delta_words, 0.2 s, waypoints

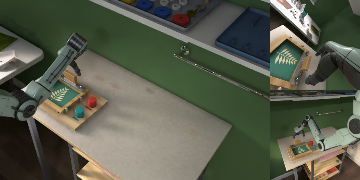R -270 979 1172, 17 97 16, -70 0 72, 66, tips 20 -1 149, 20 114 150, 8 53 89, -13 49 80. Base. Camera 1148, 4 69 72, 100 -5 0

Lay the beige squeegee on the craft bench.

R left 12 down 10 away 10 tipaway 1 ccw 7 tipright 1 open 1t500500500i500500500m500500500r500500500
